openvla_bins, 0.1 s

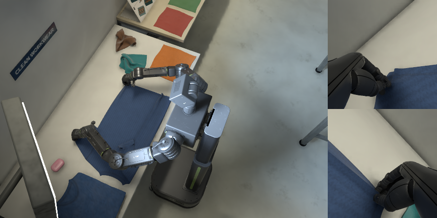R -269 -179 2185, -3 48 87, -92 -35 16, 0, tips 14 34 103, 19 47 105, 4 46 105, -11 41 102, -23 42 92. L -553 179 1954, -8 48 88, 97 25 -5, 0, tips 11 -46 101, 18 -42 105, 4 -34 100, -11 -46 103, -25 -48 93. Base. Camera 2641, 3 -49 -87

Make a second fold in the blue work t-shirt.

128 128 128 128 128 128 0 128 128 128 128 128 128 128 128 128 128 128 128 128 128 128 128 128 128 128 128 128 123 128 132 128 128 126 127 128 125 127 128 124 128 128 126 128 128 128 128
